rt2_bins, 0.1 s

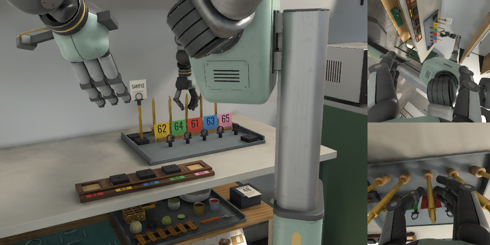R 410 -695 122, 0 0 -100, -74 -67 0, 19, tips 0 -18 143, 23 24 146, 0 19 146, -23 24 146. L 205 365 463, 11 -87 -47, 24 -44 87, 126, tips 0 76 145, 23 -74 147, 0 -74 147, -23 -74 147. Base. Camera -124 957 527, 30 -91 -27, -95 -31 -3

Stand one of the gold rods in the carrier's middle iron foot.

0 128 128 128 128 128 128 204 128 132 130 128 128 128 128 125 129 128 128 128 128 128 128 128 128 128 0 128 128 128 128 128 128 128 128 128 128 128 128 128 128 128
